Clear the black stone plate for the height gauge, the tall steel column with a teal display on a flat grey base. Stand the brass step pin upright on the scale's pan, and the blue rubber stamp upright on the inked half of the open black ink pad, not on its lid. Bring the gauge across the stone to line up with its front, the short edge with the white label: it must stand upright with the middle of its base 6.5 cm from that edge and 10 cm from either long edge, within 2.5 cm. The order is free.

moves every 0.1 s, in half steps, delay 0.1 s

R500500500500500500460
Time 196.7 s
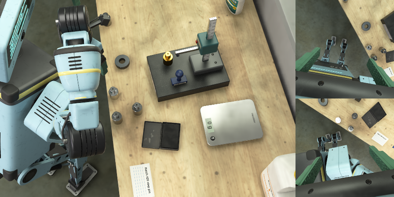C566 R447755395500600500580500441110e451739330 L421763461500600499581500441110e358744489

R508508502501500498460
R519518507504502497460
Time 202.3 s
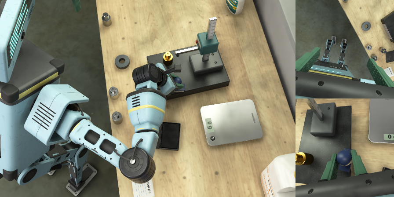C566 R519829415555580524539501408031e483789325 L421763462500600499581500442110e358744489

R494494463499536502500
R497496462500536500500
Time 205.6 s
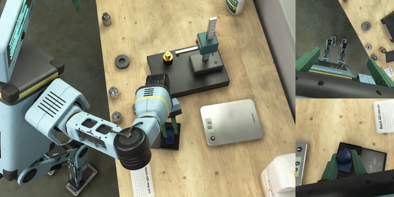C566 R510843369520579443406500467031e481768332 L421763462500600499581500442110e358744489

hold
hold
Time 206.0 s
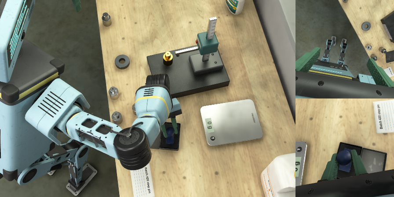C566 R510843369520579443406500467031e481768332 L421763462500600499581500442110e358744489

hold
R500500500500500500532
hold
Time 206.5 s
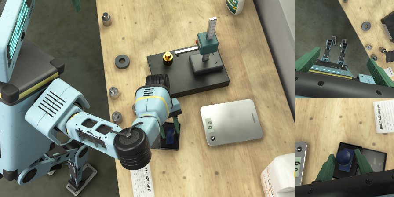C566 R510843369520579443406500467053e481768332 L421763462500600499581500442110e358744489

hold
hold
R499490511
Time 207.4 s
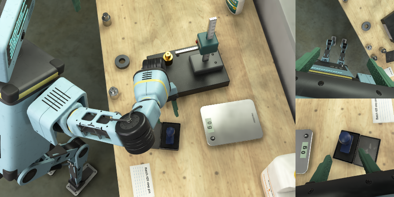C566 R507836384520581446407500464063e483762344 L421763462500600499581500442110e358744489

R476472600509492505506
R477470598509492505500
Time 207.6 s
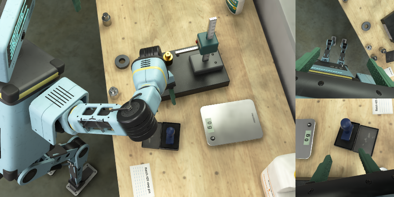C566 R505833395521583449408499462063e484758353 L421763461500600499581500441110e358744489

R478470599509492505500
R482472601510492503500
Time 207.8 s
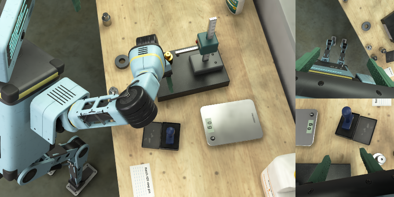C566 R502829405521585452409499459069e484754361 L421763462500600499581500442110e358744489

R486472601510492503500e503498569
R493476602509494505500e508512567
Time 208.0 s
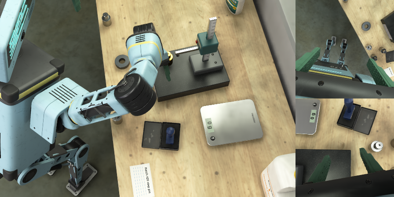C566 R500826416522587455410500456069e483751369 L421763461500600499581500442110e358744489

R502484602509494505500e511522571
R514496604509492505500e507524573
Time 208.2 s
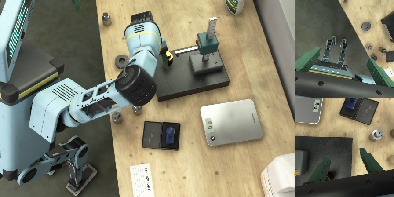C566 R499823427521588458411500454069e484752377 L421763462500600499581500442110e358744489

R523506600509492505500e511536571
R528518582508492502500e513542558
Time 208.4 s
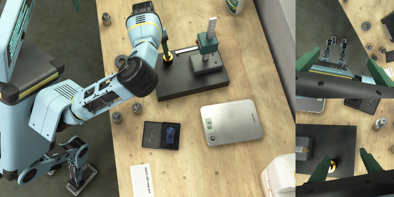C566 R500822439521590462413499452069e484755385 L421763461500600499581500442110e358744489

R531526563506494501500e516546544
R526524538506496501500e511532526
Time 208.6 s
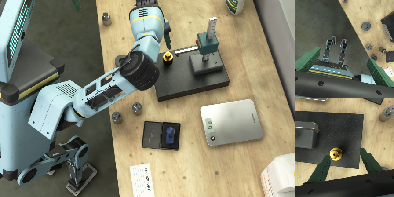C566 R503824448520591465414499449069e486760392 L421763462500600499581500442110e358744489

R518518518e506518510
R508510506
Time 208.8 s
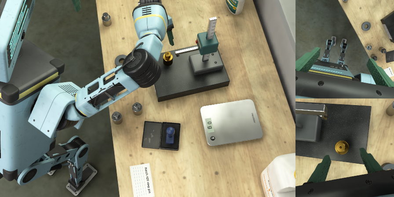C566 R505827453520592467415500448069e487763396 L421763462500600499581500441110e358744489

hold
hold
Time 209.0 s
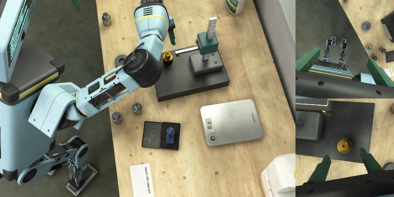C566 R506828454520592467415500448069e487765396 L421763462500600499581500442110e358744489

hold
R505512491
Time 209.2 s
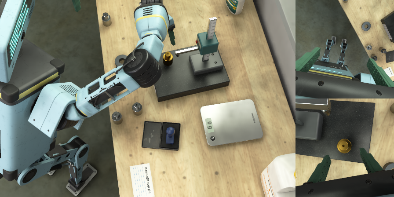C566 R506828454521592467415500448069e487765396 L421763462500600499581500442110e358744489

R508524484
R513542480
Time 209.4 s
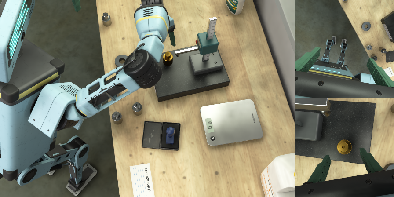C566 R507830452521592467415501448069e488765396 L421763462500600499581500442110e358744489

R514552478
R510552480
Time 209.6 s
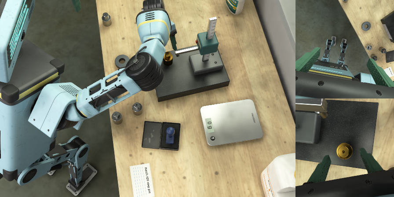C566 R508835450521592467415500448069e489766394 L421763461500600499581500442110e358744489

R508542484500500500486
R507528490
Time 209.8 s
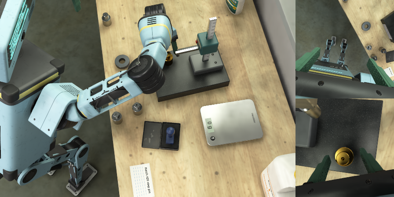C566 R509840448521592467415500448069e490768393 L421763461500600499581500442110e358744489

R505516494
R502508496
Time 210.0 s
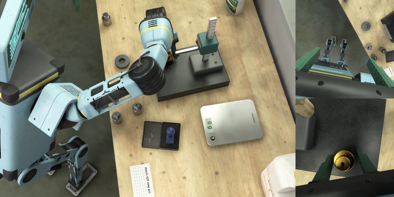C566 R510843447521592467415500448055e491770392 L421763461500600499581500442110e358744489

hold
hold
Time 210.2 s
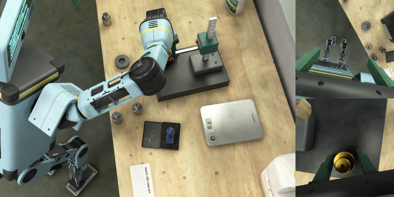C566 R510843447521592467415500448055e491770392 L421763461500600499581500442110e358744489

R499498502500498500460
R499500502500498500460
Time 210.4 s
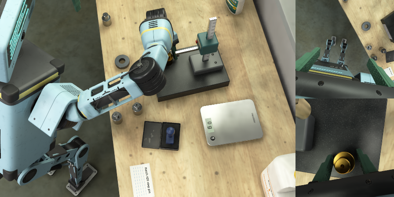C566 R510843447521592467415500448048e491770392 L421763461500600499581500442110e358744489

R500500500500500500460
hold
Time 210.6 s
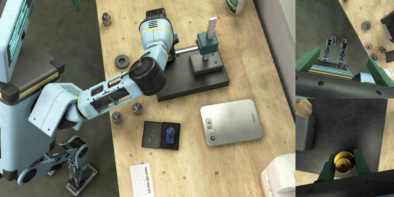C566 R510843447521592467415500447040e491770392 L421763461500600499581500442110e358744489

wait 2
R496482500
R489464495
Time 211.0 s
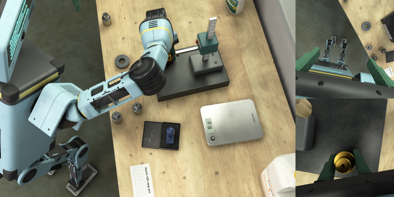C566 R510843447521592467415500447040e491770392 L421763462500600499581500442110e358744489

R475440474e498476461
R463426450e499472436
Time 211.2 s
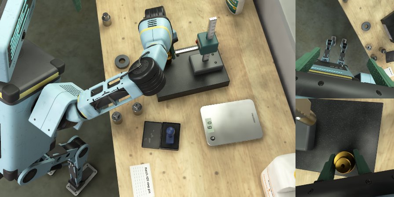C566 R509839446521592467415500447040e491768391 L421763462500600499581500442110e358744489

R463430427e499476419
R471444411
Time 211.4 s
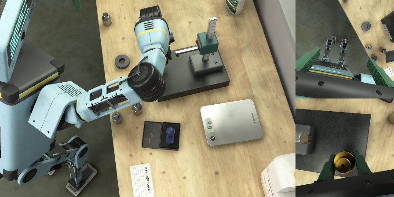C566 R504831439521592468415501447040e491766384 L421763462500600499581500441110e358744489

R489462400
R506472395e497512393
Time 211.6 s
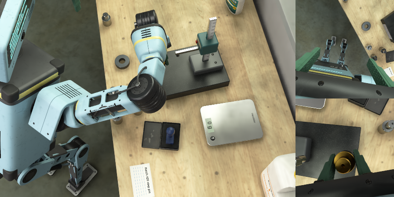C566 R502826429521592468415501447040e491764374 L421763462500600499581500442110e358744489

R528486397e489510398
R548496403e484508409
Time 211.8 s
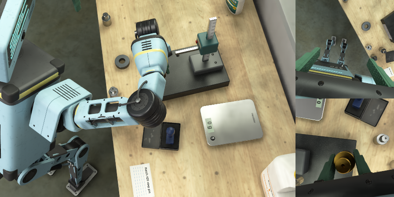C566 R503824418521592468415501447040e491765362 L421763462500600499581500442110e358744489

R564504416e486518426
R579512426e490524441
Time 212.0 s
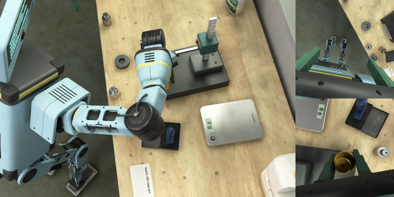C566 R509824408520592468415500447040e489767352 L421763461500600499581500442110e358744489

R587518435e494524459
R595520443e500526473
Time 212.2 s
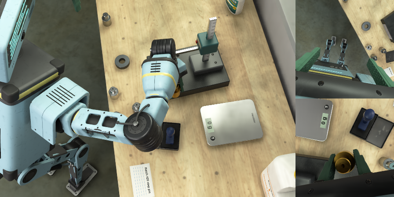C566 R518826401520593468415500447040e488770345 L421763462500600499581500442110e358744489

R597524451e505526487
R600526459499500497500
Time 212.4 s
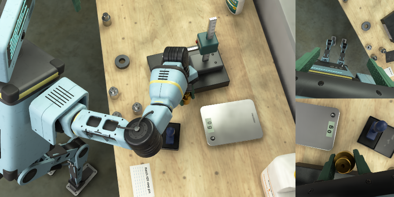C566 R528829395520593468415500447040e488773342 L421763461500600499581500441110e358744489

R601528464
R602528467
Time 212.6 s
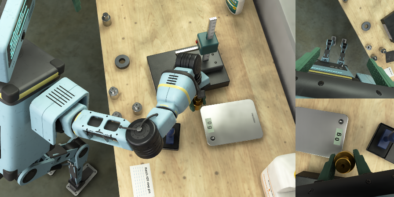C566 R539833391520593468415500447040e489775342 L421763461500600499581500442110e358744489

R604530472
R603532479
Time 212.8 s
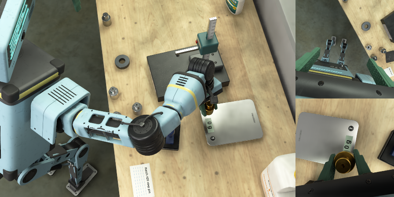C566 R549836387520593468415500448040e490775345 L421763461500600499581500442110e358744489

R599534481
R590534486
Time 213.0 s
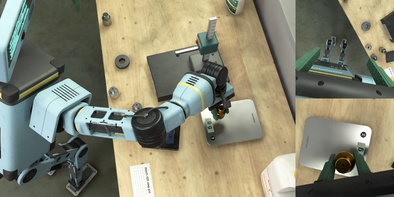C566 R560840385519593468415500448040e492776351 L421763461500600499581500442110e358744489

R575532489
R556530493
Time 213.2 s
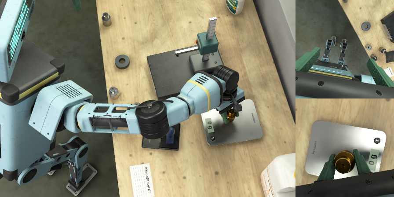C566 R569845383519593468415500448040e495778358 L421763461500600499581500442110e358744489

R533524497
R518516500
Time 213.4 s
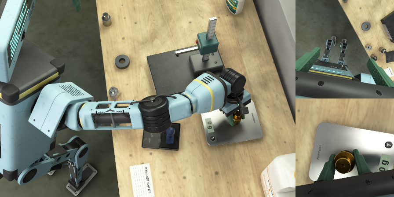C566 R574848383520593468415500448040e497781364 L421763462500600499581500442110e358744489

R507506499
hold
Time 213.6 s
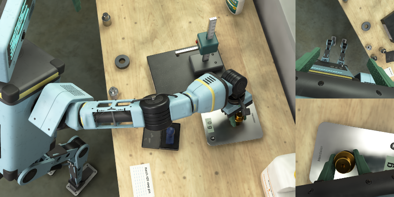C566 R576850383520592468415500448040e497783367 L421763462500600499581500442110e358744489

hold
R499500502
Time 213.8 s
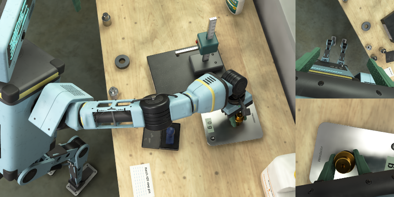C566 R576850383520592468415500447040e497783367 L421763461500600499581500442110e358744489

R499504502
R499506502
